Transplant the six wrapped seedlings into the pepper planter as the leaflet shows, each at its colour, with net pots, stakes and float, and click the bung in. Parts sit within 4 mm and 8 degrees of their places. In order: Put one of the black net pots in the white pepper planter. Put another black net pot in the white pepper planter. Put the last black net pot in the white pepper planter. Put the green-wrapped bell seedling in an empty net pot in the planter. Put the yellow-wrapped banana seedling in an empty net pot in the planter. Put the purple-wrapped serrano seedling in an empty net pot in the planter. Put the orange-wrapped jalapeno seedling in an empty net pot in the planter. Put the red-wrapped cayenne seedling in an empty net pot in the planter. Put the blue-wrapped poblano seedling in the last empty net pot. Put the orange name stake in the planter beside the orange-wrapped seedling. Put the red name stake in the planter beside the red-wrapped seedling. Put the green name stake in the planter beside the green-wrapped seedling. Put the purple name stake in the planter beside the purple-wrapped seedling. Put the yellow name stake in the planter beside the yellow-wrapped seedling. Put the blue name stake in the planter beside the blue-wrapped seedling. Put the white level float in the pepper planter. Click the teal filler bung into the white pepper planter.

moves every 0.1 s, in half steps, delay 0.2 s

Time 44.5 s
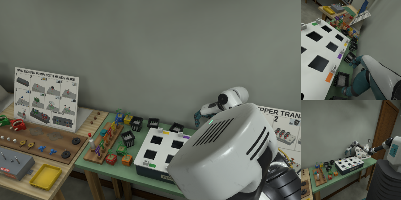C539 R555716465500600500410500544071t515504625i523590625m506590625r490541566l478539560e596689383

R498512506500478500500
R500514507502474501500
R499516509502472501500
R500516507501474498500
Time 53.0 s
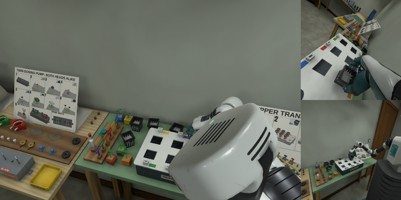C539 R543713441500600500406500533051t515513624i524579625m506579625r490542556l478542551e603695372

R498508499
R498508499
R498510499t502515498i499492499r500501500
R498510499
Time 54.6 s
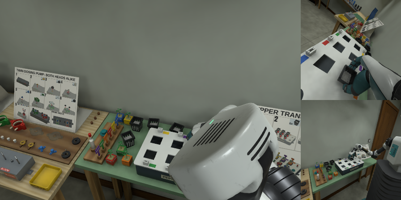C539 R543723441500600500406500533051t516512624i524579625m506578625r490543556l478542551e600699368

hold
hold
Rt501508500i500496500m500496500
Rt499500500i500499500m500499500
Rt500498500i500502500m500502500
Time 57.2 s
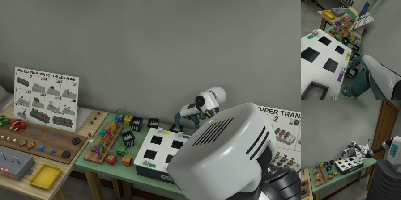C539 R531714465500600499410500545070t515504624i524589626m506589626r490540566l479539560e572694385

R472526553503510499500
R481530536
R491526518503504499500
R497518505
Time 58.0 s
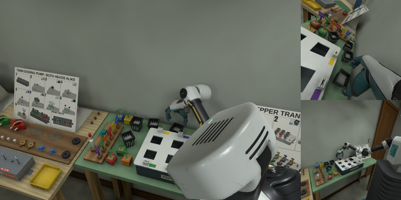C539 R522722482500600500415500552070t515504624i524589626m506589626r490540566l479539560e557684394

hold
hold
hold
R501496496
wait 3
R499510497500502500500
R499526497
R499540497
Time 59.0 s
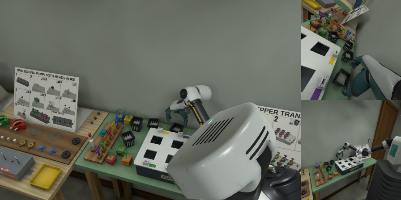C539 R522722482500600500415500553070t515504624i524589626m506589626r490540566l479539560e557684394

R498540499
R497534498
R498524496
R498512496
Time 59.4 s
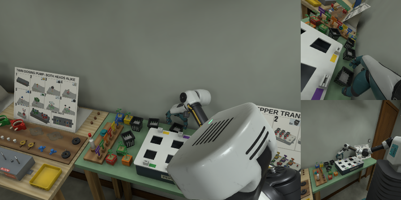C539 R522729483500600500415500553070t515504624i524589626m506589626r490540566l479539560e556685393

R499506497
R499500497
hold
hold
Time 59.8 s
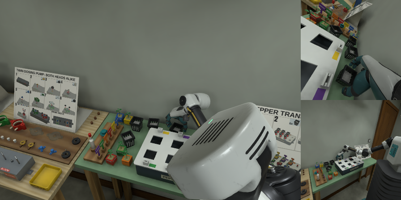C539 R522733483500600500415500553070t515504624i524589626m506589626r490540566l479539560e556685393

hold
Rt500511500i500489500m500488500
Rt500512500
Rt500511500i500489500m500488500
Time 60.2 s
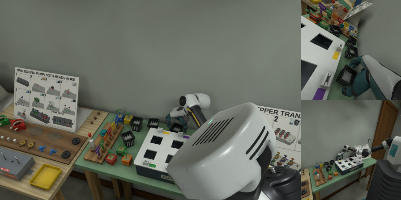C539 R522733483500600500415500553066t515506625i524587626m506587626r490540566l479539560e556685393

Rt500498500i500499500m500499500
Rt501504500i500499500m500498499r500500499
Rt501511499i499497499m500496498r500500497l500500498
Rt501516498i499494499m500493498l501500497
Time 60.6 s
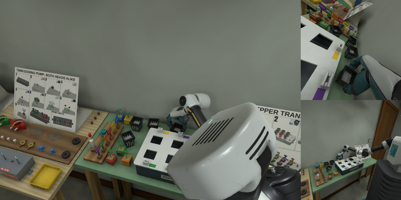C539 R522733483500600500415500553054t515511625i524580626m506580626r490540566l479539560e556685393

Rr500500497
Rt500515498i500492499m500491498r500500497l501501497
Rr500500497
Rr500500497l500500498
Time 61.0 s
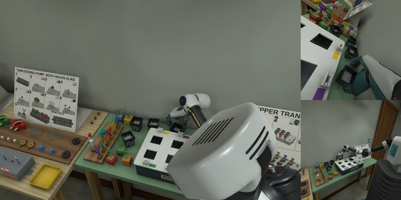C539 R522733483500600500415500553051t515513624i523580625m506579625r490540562l479539556e556685393

Rr500500497l500500498
hold
R499494497r500501498l500501498
R499480497
R498462496
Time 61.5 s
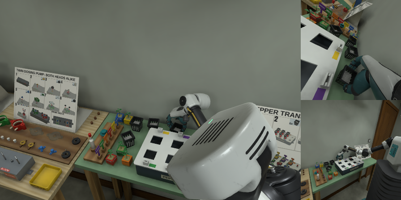C539 R522733483500600500415500553051t515513624i524579625m506579625r490540559l479540553e556685393

R499438494t501515498r499501499l500501499
R499420490500498500500
R498398482500494500500
R494386470500492500500m500492499r500501499l500501499
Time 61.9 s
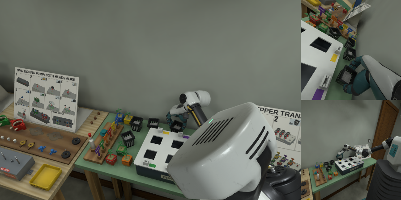C539 R522728482500600500415500553051t515513624i524579625m506579625r490541558l479541552e556685393

R490386450500492500500
R487398429498492499500
R482420407498490499500r500502499
R480440391497488501500
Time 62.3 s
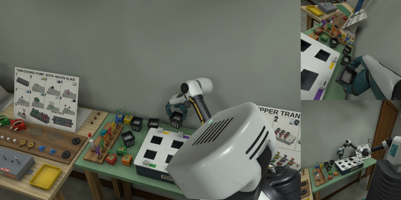C539 R521705476500600501413499549051t515513624i524579625m507579625r490542556l478542551e558686393

R478466380497488501500
R476484376497488501500
R475502374498488499500
R476512376498488499500
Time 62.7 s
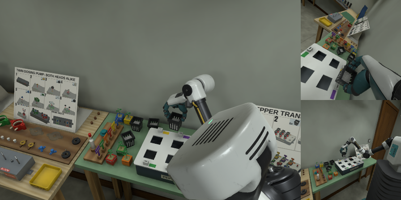C539 R518695456500600501410499543051t515513624i524579625m507579625r490543556l478542551e559695385

R479524390497488501500
R482534411497490501500
R487540439497492501500
R493540464
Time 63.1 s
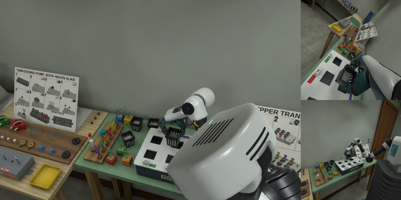C539 R514698434500600501407499536051t515513624i524579625m507579625r490543556l478542551e555705371

R495530485
R497518493
hold
hold
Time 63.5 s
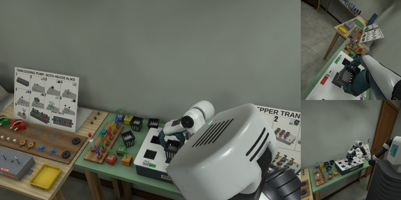C539 R513706428500600500406500534051t515513624i524579625m507579625r490543556l478542551e555708365

hold
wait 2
R498510499501494498500
R497526501501490498500
R497544501
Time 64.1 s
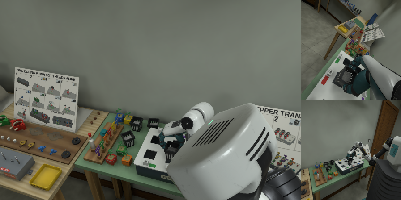C539 R512706428500600500406500534051t515513624i524579625m507579625r490543556l478542551e555708365

R498554499500496500500
R499556497
R499550497
R498538496
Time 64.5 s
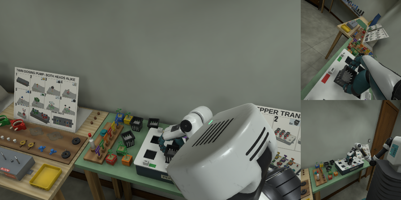C539 R512715428500600500404500529051t515513624i524579625m507579625r490543556l478542551e557710361

R498526496
R498516496
R498508499t501511499i499495500m499494499
R498504499t500504500i500498500m500498500
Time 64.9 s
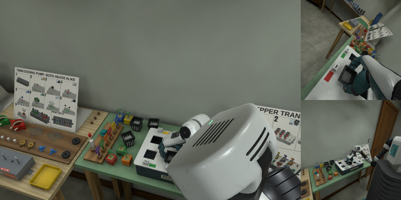C539 R512723428500600500404500529051t515513624i524579625m507579625r490543556l478542551e558712358

Rt500499500i500501500m500501500
R499498497t500497500i500503500m500503500
Rt500495500i500505500m500505500
Rt500491500i500509500m500510500r500498504l500498503
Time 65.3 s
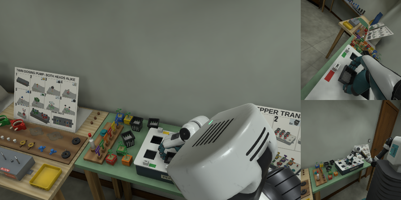C539 R512724428500600500404500529053t515512624i524580625m506580626r490543556l478542551e558712358

Rt500494500i500507500m500507500l500499503
Rt500497500r500498507l501498506
Rr500500504l500499504
Rr500500504l500500503
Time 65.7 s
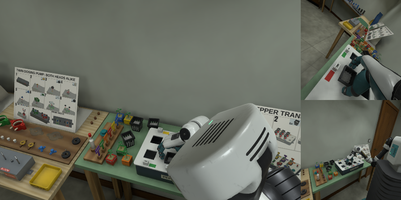C539 R512724428500600500404500529070t515504625i524589625m506589626r490542559l478541553e558712358

Rl500500502
Rr500500502
hold
Rr500499501l501500501
Rr500499501
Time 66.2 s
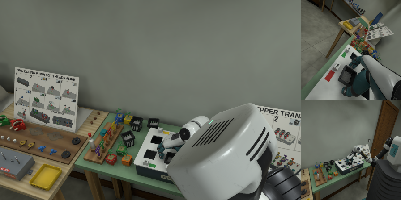C539 R512724428500600500404500529071t515504624i524589625m506589626r490541565l478540558e558712358

Rr500499501
R498498499l500499501
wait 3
R501476498500502500500m500500499
R504456501500506500500
R519448510500516500500
R536458519500526500500
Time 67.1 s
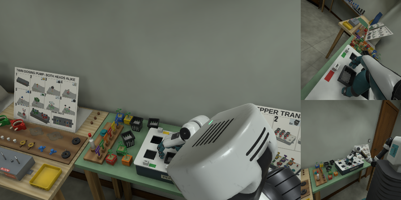C539 R512722428500600500405500530071t515504624i524589625m506589625r490540566l479539560e558712358

R550472526500534500500
R557482530500538500500
R560488532500540500500
R560488532501540498500
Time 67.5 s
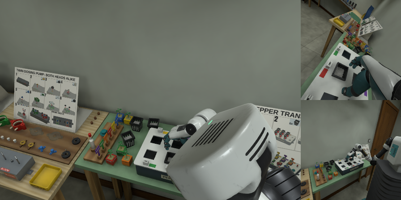C539 R521715433500600500413500549071t515504624i524589625m506589625r490540566l479539560e567710363

R561492531501540498500
R558492531501540498500
R560494532500542500500
R560496532500542500500
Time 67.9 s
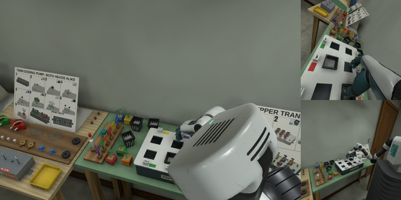C539 R533714440500600500429500571071t515504624i524589625m506589625r490540566l479539560e579709364

R563498532500540500500
R560496532501540498500
R562496533501540498500
R558498531501540498500
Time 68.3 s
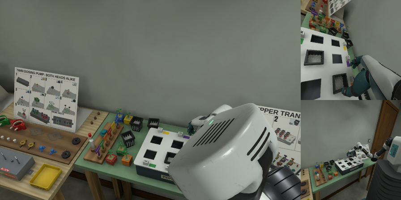C539 R544713446500600499448500585071t515504624i524589625m506589625r490540566l479539560e586706365

R560500532501540498500
R558502531500540500500
R560502532502540501500
R560504532501540498500
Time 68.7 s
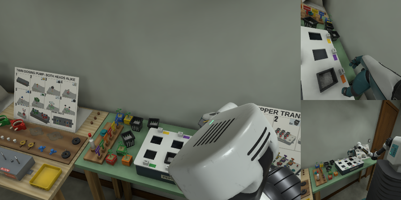C539 R556714452500600500473500596071t515504624i524589625m506589625r490540566l479539560e594703366

R560508532501540498500
R558510531501540498500
R553514528500538500500
R544516524500532500500
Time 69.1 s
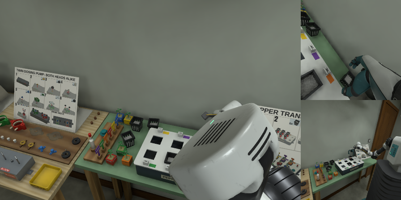C539 R567715459500600500499500600071t515504624i524589625m506589625r490540566l479539560e598700368

R532520516501524498500
R522522510501518498500
R511518505501512498500
R503512502
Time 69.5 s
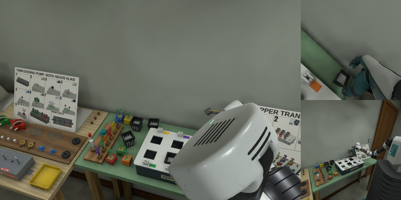C539 R576719464500600500519500598071t515504624i524589625m506589625r490540566l479539560e598699369

R498504499500502500500
R499500497500502500500
hold
hold
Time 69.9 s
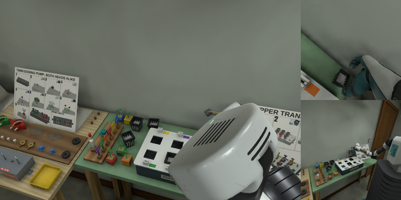C539 R577722464500600500523500597071t515504624i524589625m506589625r490540566l479539560e597700369

hold
R498512499
R498528499
R499540497500502500500
R498538499
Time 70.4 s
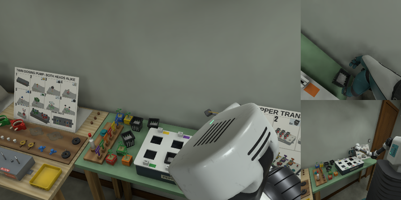C539 R577725464500600500523500597071t515504624i524589625m506589625r490540566l479539560e596701368

R498534499
R498526499
R499514497
R499506497
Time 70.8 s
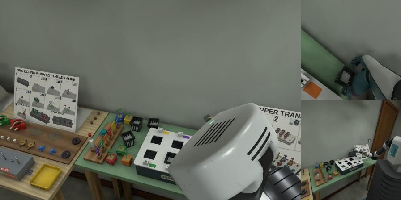C539 R577732464500600500524500597071t515504624i524589625m506589625r490540566l479539560e595703366

hold
hold
hold
Rt500511500i500488500m500488501
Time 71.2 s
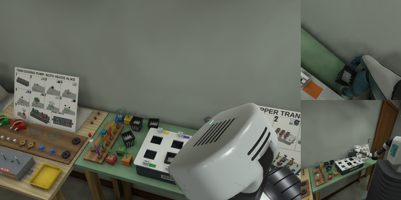C539 R577733464500600500524500597071t515504624i524589625m506589625r490540566l479539560e595703365

hold
R498498499t500511500i500488500m500488500
Rt500499500i500499500m500499500
Rt500504500i499499500m500498499l500500499
Rt501511499i499497500m500496499r500500497l501500497
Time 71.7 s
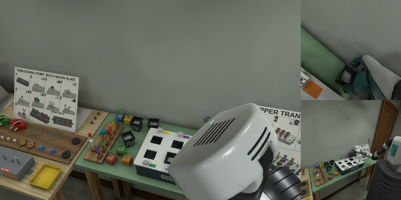C539 R577733464500600500524500597054t515510625i524579626m506579626r490540566l479539560e594703365

Rt501516498i499494499m500493498
Rt501514498r500500497l501501497
Rt501515498i500491499m500491498r500500497l501501497
Rr500500497
Rr500500497l500500498
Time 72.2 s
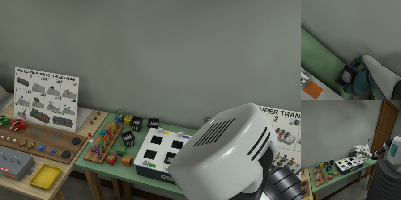C539 R577733464500600500524500597051t515512624i524579625m507579625r490540562l479540556e594703365

Ri499492499r500500497l500500498
hold
R498494496r500501498l500501498
R498482496
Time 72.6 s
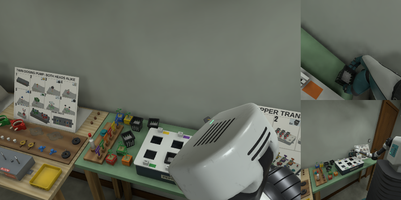C539 R577733464500600500524500597051t515512624i524578625m507578625r491540559l479540553e594703365

R499464497500496500500
R497440498500490500500t500515498r499501499l500501499
R494422494500480500500
R485406486500470500500
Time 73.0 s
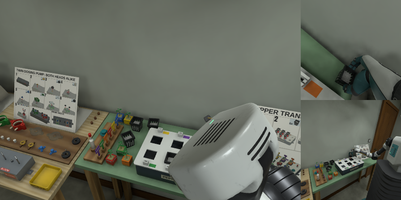C539 R577728464500600500522500598051t515512624i524578625m507578625r490541557l479541552e597702366

R479400477500464500500r500501499
R469408467500460500500
R463424461500458500500
R459442456500458500500
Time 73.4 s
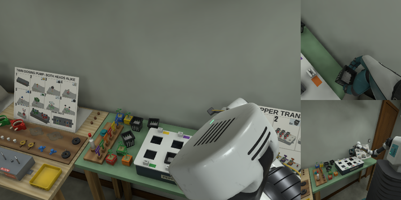C539 R574710461500600500500500600051t515512624i524578625m507578625r490542556l478542551e607694370

R456454454499460502500
R453466452499460502500
R451474451499458502500
R451482451500458500500
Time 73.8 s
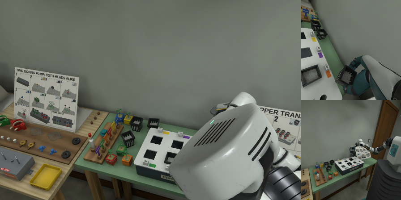C539 R567702453500600500477500597051t515512624i524578625m507578625r490542556l478542551e614688370

R452488449500460500500
R451492451499460502500
R451496451499460502500
R450496453499458502500
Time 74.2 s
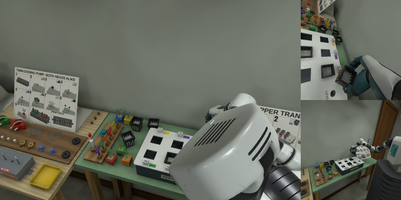C539 R557699443501600501448500586051t515512624i524578625m507578625r490542556l478542551e621682368

R449498450500458500500
R451500451500460500500
R449504450500460500500
R450506453500460500500
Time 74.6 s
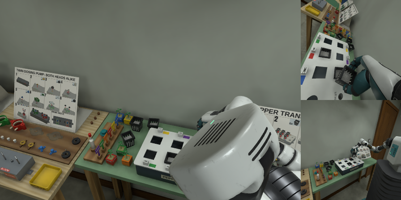C539 R548699433500600501427500568051t515512624i524578625m507578625r490542556l478542551e620684368

R451508454498460499500
R456510457498462499500
R460514462499468502500
R471518471499476502500
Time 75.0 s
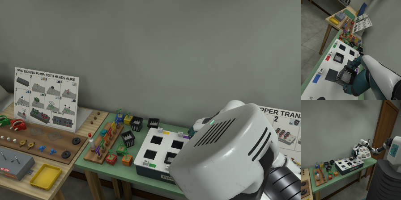C539 R540701424500600500411500547051t515512624i524578625m507578625r490542556l478542551e611693367

R480520480500482500500
R489518491500490500500
R493512496
R497506498t502516498i500493499r500501500
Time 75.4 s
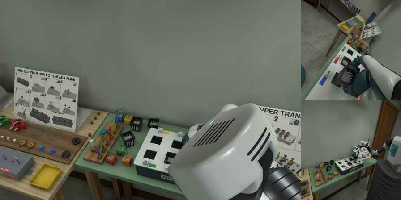C539 R536705420500600500406500534051t515512624i524578625m507578625r490542556l478542551e605699364

hold
hold
hold
hold
hold
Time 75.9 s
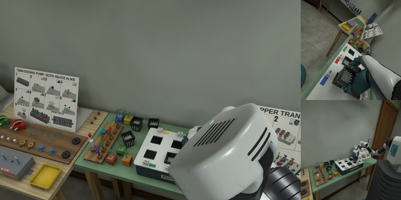C539 R536706420499600500406499534051t515512624i524578625m507578625r490543556l478542551e605699364

hold
R497498501
hold
hold
R496496499
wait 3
R498498499
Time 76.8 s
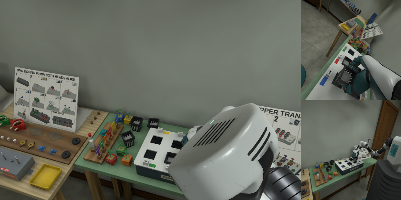C539 R535706420500600500406499534051t515512624i524578625m507578625r490543556l478542551e604700364

Rt500515498
hold
hold
R498510499499498497500
R498526499
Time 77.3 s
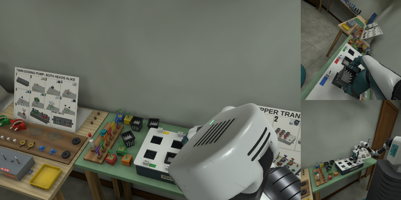C539 R535706420499600500406499534051t515512624i524578625m507578625r490543556l478542551e604699364

R498546499
R498556499
R499556497
R498548499
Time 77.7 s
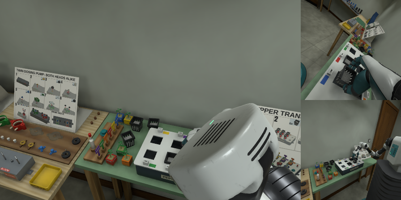C539 R536713420501600500406501534051t515512624i524578625m507578625r490543556l478542551e602703359

R497536498
R498526499
R498516499
R498510499t501512499i500495499m499494499
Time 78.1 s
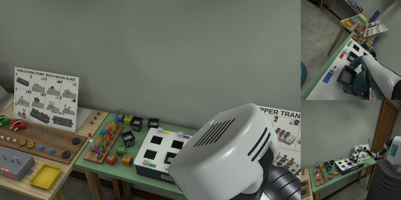C539 R536722420501600500406501533051t515512624i524578625m507578625r490543556l478542551e599706355

Rt500504500i500498500m500498500
R497502498t500499500i500501500m500501500
Rt500497500i500503500m500503500
Rt500495500i500505500m500505500
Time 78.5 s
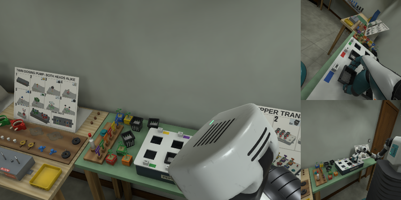C539 R536724420501600500406501534052t515512624i524578625m506579625r490543556l478542551e599707354

Rt500491500i500510500m500512500r500499502l500500503
Rt500495500m500512500r500498506l500499503
Rm500511500r500499504l501498506
Rt500501500i499501500
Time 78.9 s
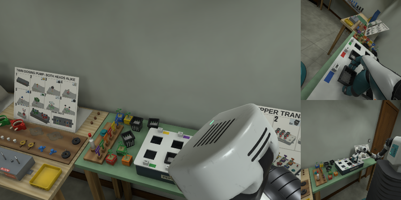C539 R536724420500600500406500534068t515504624i524587625m507587625r490542558l478541553e598707353

Rr500500502l500500503
Rm499501500l500500502
Rm499499500r500500502l500500502
Rr500500502
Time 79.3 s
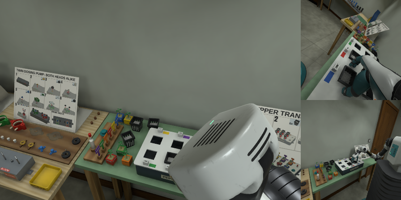C539 R536724420500600500406500534073t515504624i523589625m506594625r490541563l479540558e599707353

Rm500497500r500500502
R497486501m500497500r500500502
R497464501m500496500l500499500
R497446512500508500500r500499501
R494440532500520500500
